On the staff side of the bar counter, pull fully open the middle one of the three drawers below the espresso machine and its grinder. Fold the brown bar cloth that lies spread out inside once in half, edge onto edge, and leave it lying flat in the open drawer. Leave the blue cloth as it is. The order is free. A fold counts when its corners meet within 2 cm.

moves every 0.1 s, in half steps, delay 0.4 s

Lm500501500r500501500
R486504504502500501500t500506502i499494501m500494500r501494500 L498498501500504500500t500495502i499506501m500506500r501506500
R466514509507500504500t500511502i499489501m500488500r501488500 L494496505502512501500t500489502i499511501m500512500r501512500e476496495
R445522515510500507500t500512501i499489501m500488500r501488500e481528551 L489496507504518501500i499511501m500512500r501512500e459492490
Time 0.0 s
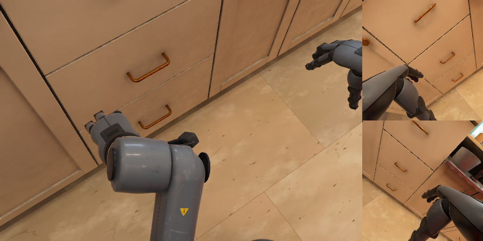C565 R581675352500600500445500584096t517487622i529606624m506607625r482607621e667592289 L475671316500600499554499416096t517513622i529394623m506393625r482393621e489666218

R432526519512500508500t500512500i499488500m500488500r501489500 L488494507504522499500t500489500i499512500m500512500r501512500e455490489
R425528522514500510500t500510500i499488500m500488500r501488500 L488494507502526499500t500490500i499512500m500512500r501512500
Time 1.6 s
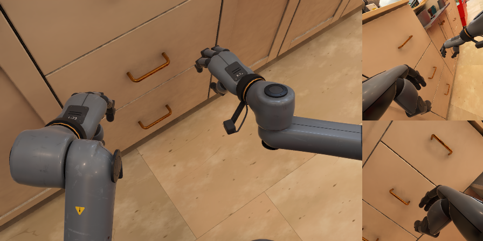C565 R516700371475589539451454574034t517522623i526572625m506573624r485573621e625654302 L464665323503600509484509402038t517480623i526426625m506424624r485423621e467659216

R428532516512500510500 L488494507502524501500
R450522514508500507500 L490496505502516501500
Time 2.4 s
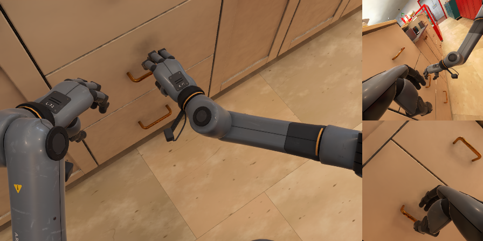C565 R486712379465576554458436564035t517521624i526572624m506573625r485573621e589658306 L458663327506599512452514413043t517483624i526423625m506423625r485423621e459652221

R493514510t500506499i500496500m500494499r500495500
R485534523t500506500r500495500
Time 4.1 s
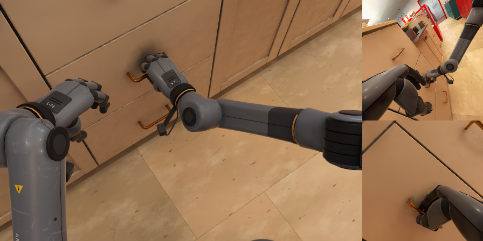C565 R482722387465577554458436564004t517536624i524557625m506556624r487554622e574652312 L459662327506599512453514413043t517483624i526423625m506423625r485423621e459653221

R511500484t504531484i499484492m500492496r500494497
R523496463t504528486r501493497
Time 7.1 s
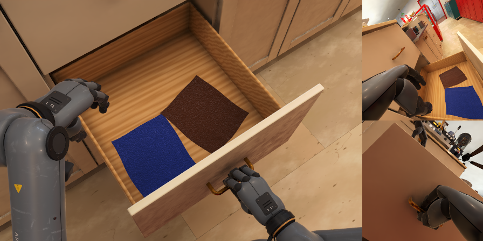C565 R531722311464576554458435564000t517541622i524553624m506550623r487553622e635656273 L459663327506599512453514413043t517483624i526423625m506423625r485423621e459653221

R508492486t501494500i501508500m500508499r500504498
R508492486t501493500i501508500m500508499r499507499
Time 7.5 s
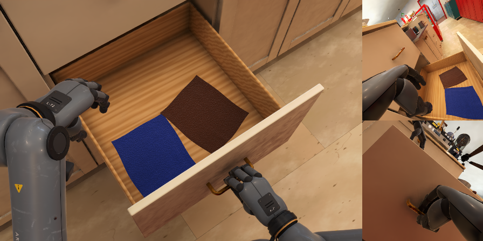C565 R532720311464576554459435564006t516535623i524557624m506557624r486558622e636656273 L459662327506599512453514413043t517483624i526423625m506423625r485423621e459653221

R509474484500498500500r500500501
R505454476504492501500r500499500
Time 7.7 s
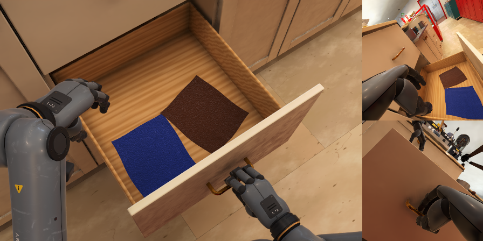C565 R533719309464576554459435564014t517532623i525562624m506562624r486560620e637655272 L459662327506599512453514413043t517483624i526423625m506423625r485423621e459652221

R498434470505486504500r500499500
R483416472508480509500
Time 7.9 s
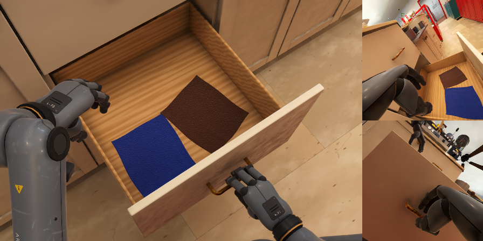C565 R534717308464576554459435564021t517529623i525565624m506566624r486565620e638654272 L459662327506599512453514413043t517483624i526423625m506423625r485423621e459653221

R469406476511472514500
R463402478514468515500
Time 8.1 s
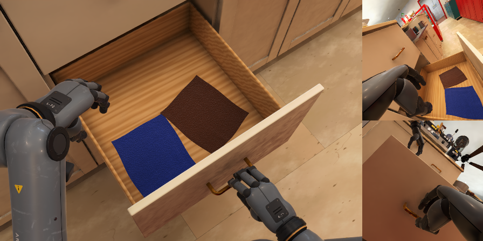C565 R534714306464576554458435563020t517529624i525565625m506565624r486565621e640653271 L459662327506599512453514413043t517483624i526423625m506423625r485423621e459653221

R460402480514468515500
R460404486511468512500
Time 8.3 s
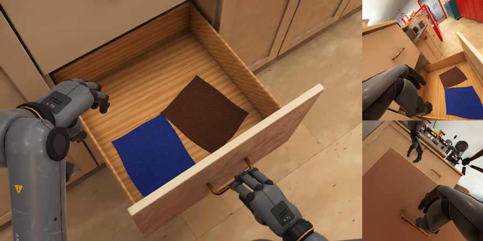C565 R534706302459574553455433559019t517529624i525564625m506565624r486565621e644650271 L459662327506599512453514413043t517483624i526423625m506423625r485423621e459653221

R458408502508468509500
R454424536501472496500
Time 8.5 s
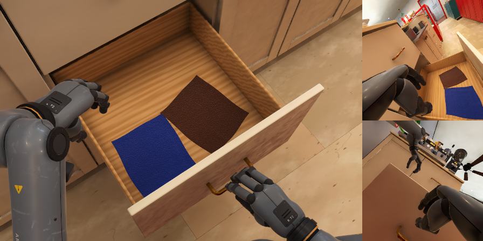C565 R529695300450570551453428551019t517529624i525564625m506565624r486565621e646647275 L459662327506599512453514413043t517483624i526423625m506423625r485423621e459653221

R452444569494478484500
R457466587488484476500e483498545
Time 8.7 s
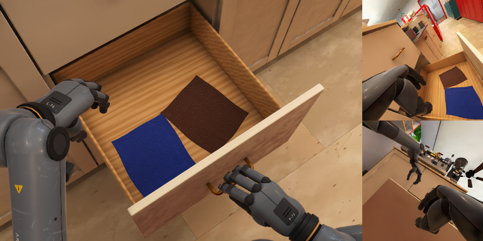C565 R525684298441564548451424542019t517529624i525564625m506565624r486565621e648645280 L459662327506599512453514413043t517483624i526423625m506423625r485423621e459653221

R464482594485490473500e471488577
R466492600486492471500e459464617
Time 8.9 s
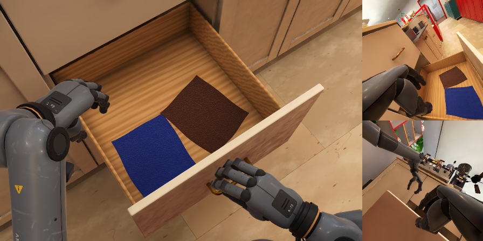C565 R520675299434563542448422534019t517529624i525564625m506565624r486565621e649643286 L459662327506599512453514413043t517483624i526423625m506423625r485423621e459653221

R464498606484492468500e450438633
R464498606485494466500e444422627
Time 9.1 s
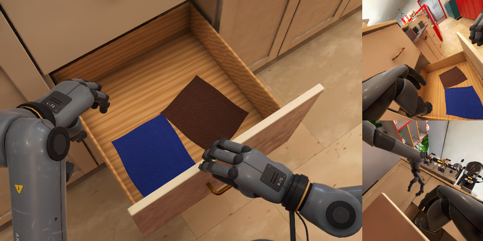C565 R515670307437569536439427532019t517529624i525564625m506565624r486565621e648642291 L459662327506599512453514413043t517483624i526423625m506423625r485423621e459653221

R465496602485494466500e442412612
R472496588488494471500e447418587
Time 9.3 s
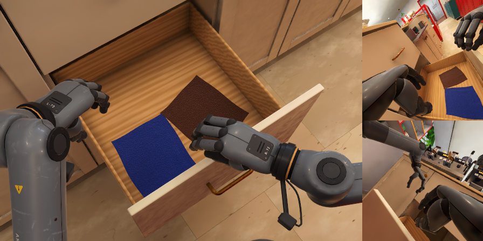C565 R511669317443577529431436534019t517529624i525564625m506564624r486565621e645641298 L459662327506599512453514413043t517483624i526423625m506423625r485423621e459653221

R480496569490496478500e457432560
R490496541493498488500
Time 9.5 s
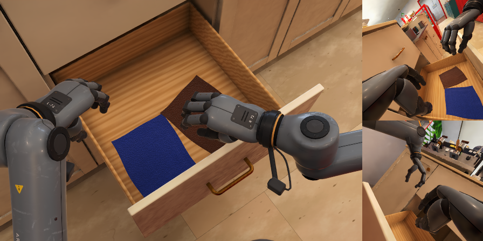C565 R508669328451584522423446535019t517529624i525564625m506564624r486565621e640634313 L459662327506599512453514413043t517483624i526423625m506423625r485423621e459653221

R495496515
hold
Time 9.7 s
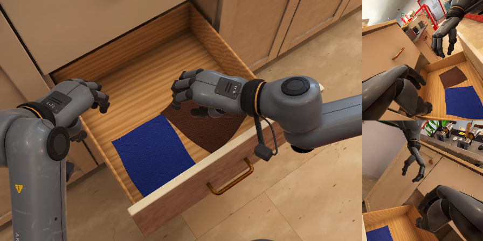C565 R504669339461591517416458535019t517529624i525564625m506564624r486565621e633625325 L459662327506599512453514413043t517483624i526423625m506423625r485423621e459653221

hold
hold
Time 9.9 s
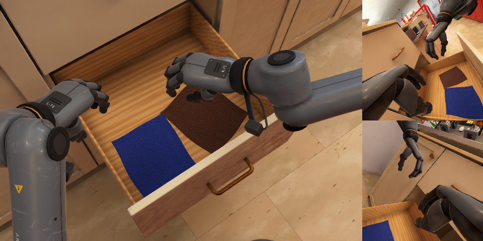C565 R502669345467594513413465535019t517529624i525564625m506564624r486565621e629618332 L459662327506599512453514413043t517483624i526423625m506423625r485423621e459653221

R500502500
R503504505501500496500
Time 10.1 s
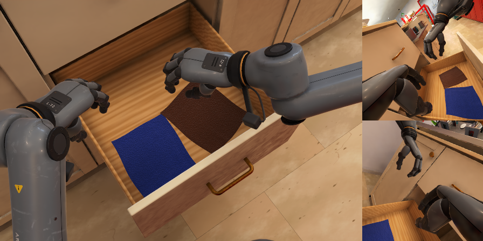C565 R502669346468594512413466535019t517529624i525564625m506564624r486565621e627616333 L459662327506599512453514413043t517483624i526423625m506423625r485423621e459653221

R504510514502498492500
R506516523503496488500e492494506
R508522529505496485500e490498505
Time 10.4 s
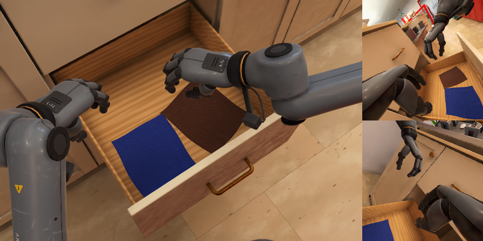C565 R502669346468594513413466535019t517529624i525564625m506564624r486565621e627616333 L459662327506599512453514413043t517483624i526423625m506423625r485423621e459653221

R512524537506494481500e489490509
R515526540507492477500e483482514
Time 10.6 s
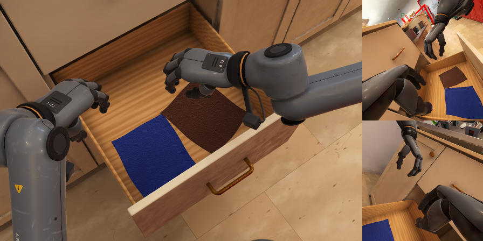C565 R503669346469594513413467535019t517529624i525564625m506564624r486565621e627616333 L459662327506599512453514413043t517483624i526423625m506423625r485423621e459653221

R520530546505490475500e481480515
R522530546504486474500e481478515
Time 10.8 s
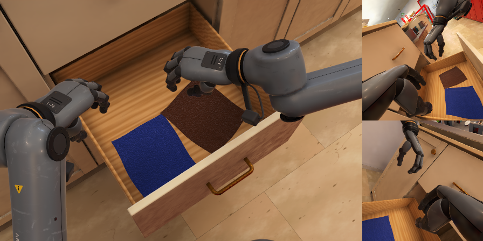C565 R503671349473595513411470533019t517529624i525564625m506564624r486565621e626615334 L459662327506599512453514413043t517483624i526423625m506423625r485423621e459653221

R526530547502484471500e476476516
R527528543500482471500e476472516
